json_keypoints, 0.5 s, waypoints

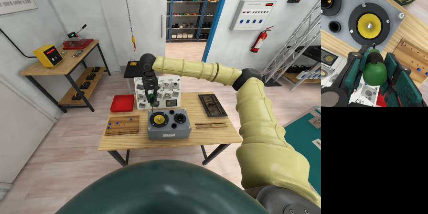R 638 6 316, 0 -1 -100, -21 98 -1, 30. Base. Head -5 48. Camera 128 -7 792, 67 -6 -74, -9 -100 0
{"arm": {"points": [638.3, 6.9, 436.3, 643.1, -18.4, 316.5, 632.6, 30.8, 316.2]}, "base": [0.0, 0.0, 0.000], "head": [-0.087, 0.838]}

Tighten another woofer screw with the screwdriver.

{"arm": {"points": [639.0, 10.0, 434.1, 633.1, 1.3, 314.1, 645.1, 17.3, 314.0]}, "head": [-0.086, 0.838]}
